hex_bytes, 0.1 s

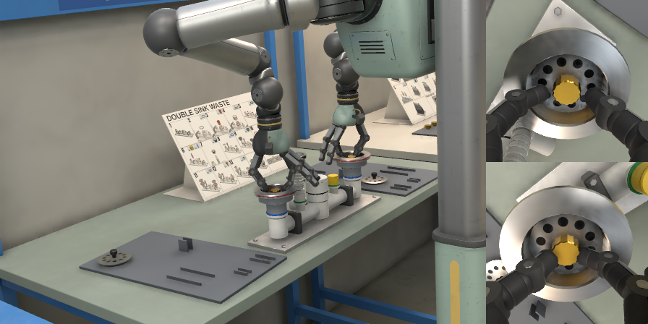R 262 495 1900, 0 100 1, -95 0 -32, 15, tips 0 -17 143, 23 77 145, 0 15 146, -23 78 145. L 36 491 1633, 0 100 0, -99 0 17, 31, tips 0 25 145, 23 -102 130, 0 -24 147, -23 -102 129. Base. Camera 641, -2 25 97, 100 9 0

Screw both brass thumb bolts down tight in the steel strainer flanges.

7FA7FD80B80280191DFFF8008008008008008008008008008008008007FC800800800800800C13800800800800800800800800800800800800800800800
